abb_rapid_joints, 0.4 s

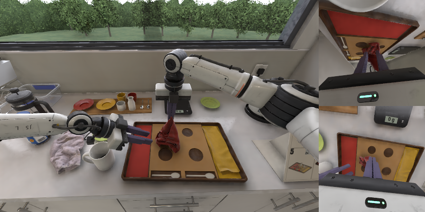R joints 86 15 -79 70 81 -97 57, 555 -76 138, 4 0 -100, -5 -100 0, 2. L joints 94 46 -117 108 -70 19 -31, 483 29 97, 23 -73 -64, 96 30 0, 32. Torso joints 402. Base. Head -3 39. Camera 156 -4 533, 78 -4 -63, -5 -100 0
T_ROB_R: MoveAbsJ [85.6,15.4,-78.8,70.0,80.9,-96.6,56.6], vmax, fine, tool0;
T_ROB_R: g_MoveTo 1.5;
T_ROB_L: MoveAbsJ [94.3,45.8,-116.8,107.9,-69.7,18.8,-30.6], vmax, fine, tool0;
T_ROB_L: g_MoveTo 31.6;
Set_torso [402.4];
Set_base [0.0,0.0,0.0];
Set_head [-3.0,39.0];

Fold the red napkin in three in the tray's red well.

T_ROB_R: MoveAbsJ [91.0,21.8,-76.3,83.4,81.4,-98.6,58.8], vmax, fine, tool0;
T_ROB_R: g_MoveTo 0.2;
T_ROB_L: MoveAbsJ [94.6,45.8,-116.8,108.0,-69.7,18.9,-30.4], vmax, fine, tool0;
Set_torso [400.5];
Set_base [0.1,-0.1,0.0];
